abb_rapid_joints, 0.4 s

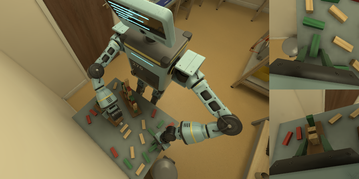R joints 98 -6 -128 72 -91 100 -12, 436 -115 76, 1 -74 -67, -100 -1 0, 44. L joints 88 74 -122 117 -150 34 63, 393 363 17, 48 -13 -87, -25 -97 0, 44. Torso joints 507. Base. Camera 534 324 1009, -36 -34 -87, -65 76 -3
T_ROB_R: MoveAbsJ [97.6,-6.0,-128.4,72.0,-91.2,99.8,-12.2], vmax, fine, tool0;
T_ROB_R: g_MoveTo 44.0;
T_ROB_L: MoveAbsJ [87.8,73.8,-121.7,116.7,-150.2,34.1,63.2], vmax, fine, tool0;
T_ROB_L: g_MoveTo 43.9;
Set_torso [506.7];
Set_base [0.0,0.0,0.0];

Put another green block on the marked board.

T_ROB_L: MoveAbsJ [87.6,73.7,-121.5,116.8,-150.5,34.5,63.9], vmax, fine, tool0;
T_ROB_L: g_MoveTo 14.9;
Set_base [-0.1,0.1,0.0];
